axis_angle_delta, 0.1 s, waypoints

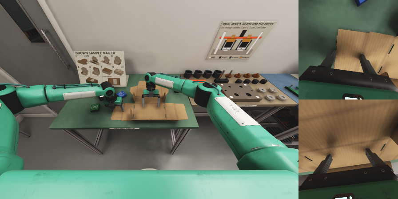R 609 -11 18, -50 -1 -87, 2 -100 0, 100. L 565 236 14, 0 -5 -100, 0 -100 5, 71. Base. Head 0 48. Camera 132 2 614, 67 0 -74, 0 -100 0

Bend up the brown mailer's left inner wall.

right position: -0.5 0.0 -1.2; rotation: -0.09 0.60 0.80 0.4; gripper: 10.0
left position: 0.0 -0.4 0.9; rotation: -0.77 -0.15 -0.62 1.6; gripper: 7.0
base: 0.0 0.0 0.0
head: 0.7 -0.2
